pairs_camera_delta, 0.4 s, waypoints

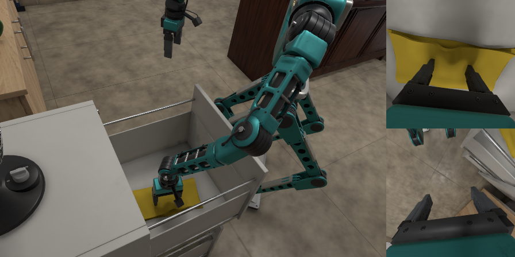R -77 -310 1038, -11 66 74, -28 70 -66, 94. L -98 262 1015, -12 66 74, -96 13 -26, 75. Camera 1326, 11 -66 -74

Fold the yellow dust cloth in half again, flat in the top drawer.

R: position x=+0 y=+0 z=+0 | L: position x=+0 y=+2 z=+3 grip=+7
